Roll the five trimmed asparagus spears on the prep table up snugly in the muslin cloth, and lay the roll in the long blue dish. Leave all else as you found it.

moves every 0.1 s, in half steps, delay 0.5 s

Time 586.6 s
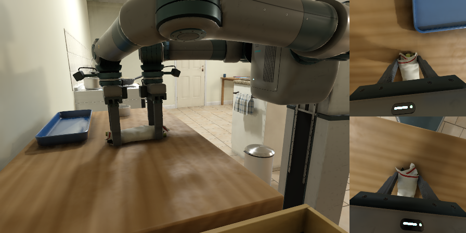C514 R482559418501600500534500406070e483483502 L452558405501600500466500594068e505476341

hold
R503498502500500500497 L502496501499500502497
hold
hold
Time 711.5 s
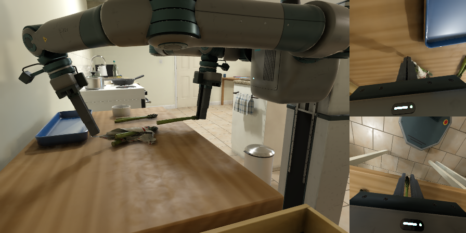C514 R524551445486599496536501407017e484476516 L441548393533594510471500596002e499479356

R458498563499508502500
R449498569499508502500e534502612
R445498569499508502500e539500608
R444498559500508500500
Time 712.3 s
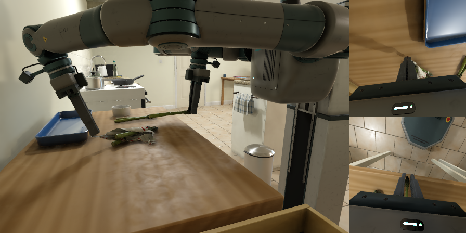C514 R516549459487599496530500405017e489476537 L441548393533594510471500596002e499479356

R434508502
R432510498500504500500
R433510496
R441510492500504500500
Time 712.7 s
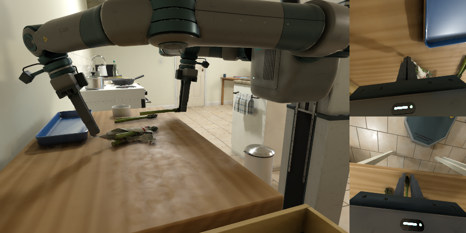C514 R506549467487599496526499403017e494476552 L441548393533594510471500596002e499479356

R451510491e494506487
R461512491500502500500e494504487
R467512492 Le498502511
R473512494
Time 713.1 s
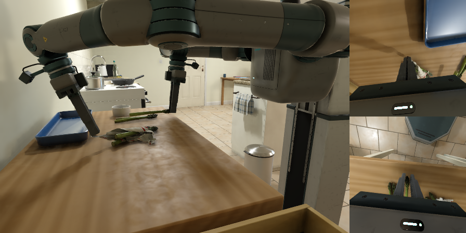C514 R495550468488599496524499403017e495478555 L441548393533594510471500596002e499479356

R477512494
R484514494
R488512497
R492508497
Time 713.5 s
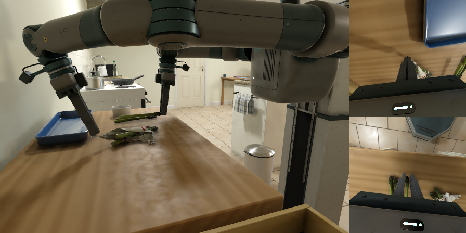C514 R486553467488599496522499403017e495479554 L441548393533594510471500596002e499479356

hold
L504498501
hold
hold
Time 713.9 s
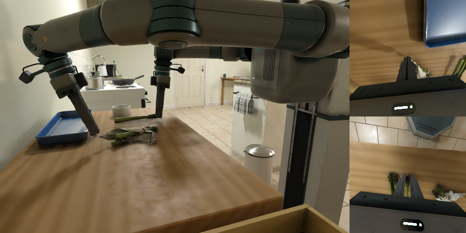C514 R481555466489599496522499403017e494480552 L441548393533594510471500596002e499479356

hold
hold
hold
hold
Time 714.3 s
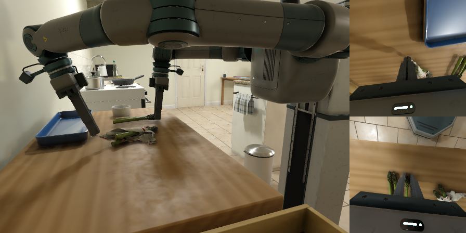C514 R480557466488599496522499403017e494480552 L441548393533594510471500596002e499479356

R501498498
hold
hold
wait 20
R502500501
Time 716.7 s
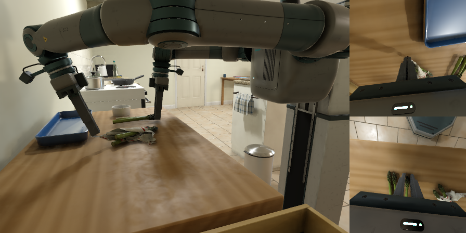C514 R480557465488599496522499403017e494481552 L441548393533594510471500596002e499479356

R502502501
R502504504
R502506504
hold
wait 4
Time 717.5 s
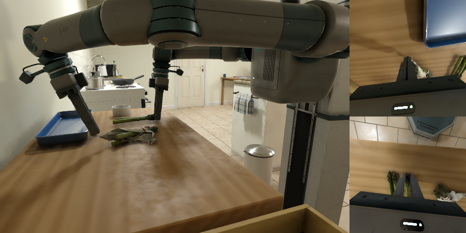C514 R480557466488599496522499403017e494481552 L441548393533594510471500596002e499479356

hold
hold
R501498498500500500507
hold
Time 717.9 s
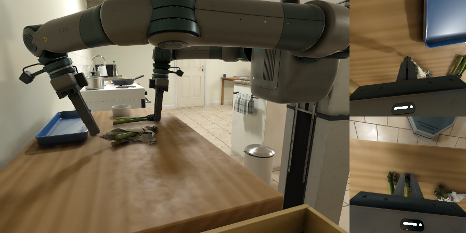C514 R480558466488599496522499403017e494481552 L441548393533594510471500596002e499479356

hold
R503498499
hold
hold
R503496499500500500504
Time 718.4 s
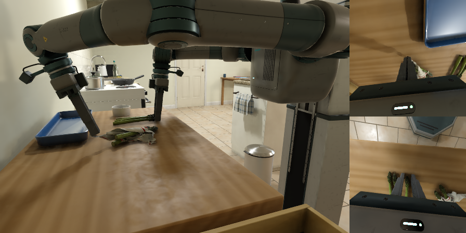C514 R480558466488599496522499403024e494481552 L441548393533594510471500596002e499479356

R503486499
R503476499
R502470501
R503468499500500500505
R505470496
R511474491500500500507
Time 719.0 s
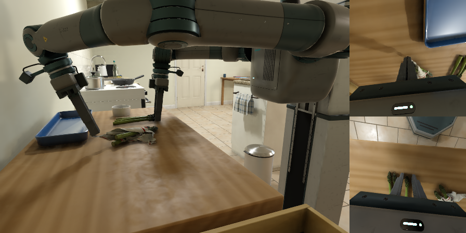C514 R480558466488599496522499403028e494481552 L441548393533594510471500596002e499479356

R520476484
R524480482
R519484486
hold
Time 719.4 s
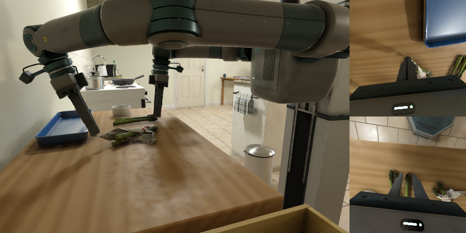C514 R480553466488599496522499402033e494479553 L441548393533594510471500596002e499479356

R505496496
hold
hold
hold
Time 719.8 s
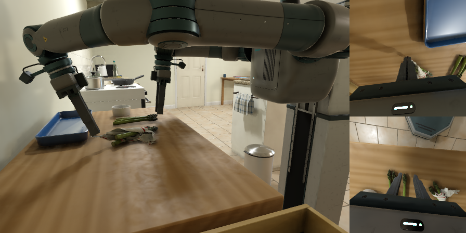C514 R483549464488599496522499403040e494477551 L441548393533594510471500596002e499479356

hold
hold
hold
hold
hold
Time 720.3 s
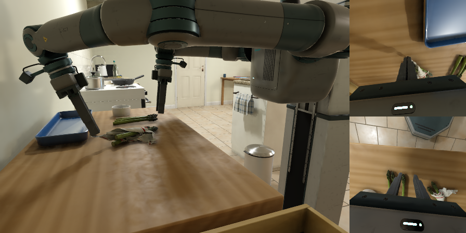C514 R483549463488599496522499402040e493476550 L441548393533594510471500596002e499479356

hold
hold
hold
hold
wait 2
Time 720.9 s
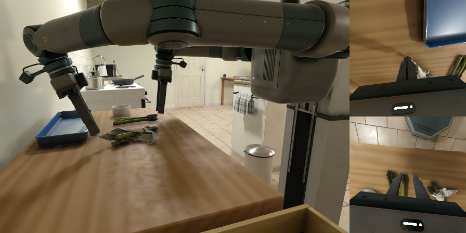C514 R483549463488599496522499403040e493476550 L441548393533594510471500596002e499479356

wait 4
R503496488501490498503
R505494474504480498496
R506494463505472496500
R505494460505470496500
R506496458503468495500
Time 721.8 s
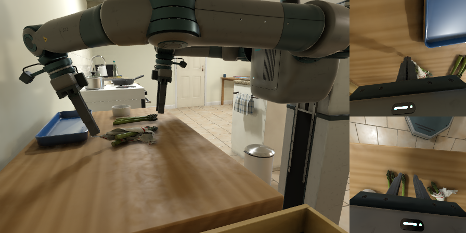C514 R483549463488599496522499403040e493476550 L441548393533594510471500596002e499479356

R503496459503468495496
R502498458503468495500
R500498457503470495500
R498500456503472495500
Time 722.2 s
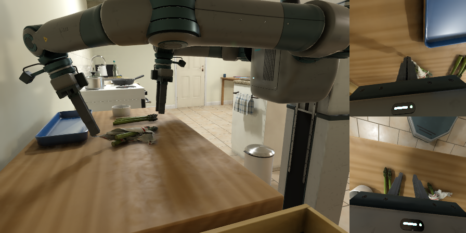C514 R484548459491600497533500406036e492476546 L441548393533594510471500596002e499479356

R498502453502472497497
R495506453502474497507
R492510451501474498500
R490512450502474497500
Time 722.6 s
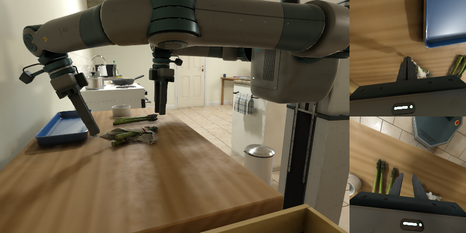C514 R484548452494600498550501414032e489475539 L441548393533594510471500596002e499479356

R489516447502474497496
R489518447502472497500
R490520450501474498500
R493514464500482500500
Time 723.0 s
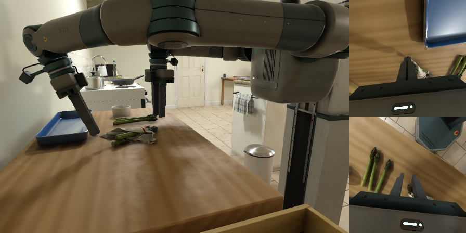C514 R483549444497600499563501423029e487476530 L441548393533594510471500596002e499479356

hold
hold
hold
hold
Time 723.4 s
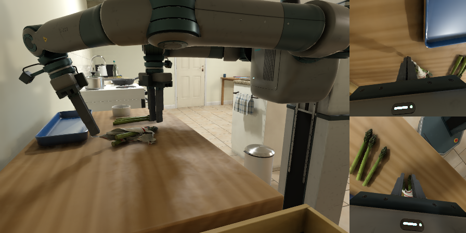C514 R481552435500600500575500434025e485478521 L441548393533594510471500596002e499479356

hold
hold
R501498503
hold
hold
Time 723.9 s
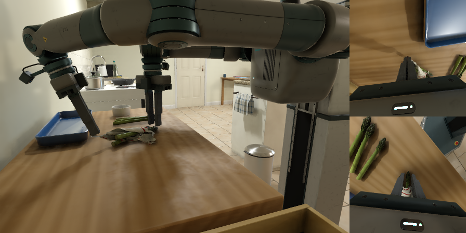C514 R480553432500600500579500438025e484480516 L441548393533594510471500596002e499479356

hold
hold
hold
hold
hold
